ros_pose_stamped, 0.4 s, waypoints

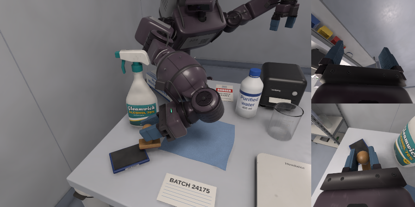R 895 -541 90, -34 -84 -41, -93 37 1, 30. L 552 315 195, 0 0 -100, 0 100 0, 94. Camera 1266 -632 422, -80 26 -55, 35 93 -7
right_pose: {position: {x: 0.8950, y: -0.5411, z: 0.0901}, orientation: {x: 0.472, y: -0.695, z: 0.300, w: 0.451}}
right_gripper: {position: 0.0298}
left_pose: {position: {x: 0.5524, y: 0.3153, z: 0.1947}, orientation: {x: 0.000, y: 1.000, z: 0.000, w: 0.001}}
left_gripper: {position: 0.0940}

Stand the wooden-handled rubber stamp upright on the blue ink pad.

right_pose: {position: {x: 0.8955, y: -0.5572, z: 0.0888}, orientation: {x: 0.465, y: -0.698, z: 0.298, w: 0.456}}
right_gripper: {position: 0.0000}
left_pose: {position: {x: 0.5526, y: 0.3153, z: 0.1943}, orientation: {x: 0.000, y: 1.000, z: 0.000, w: 0.000}}
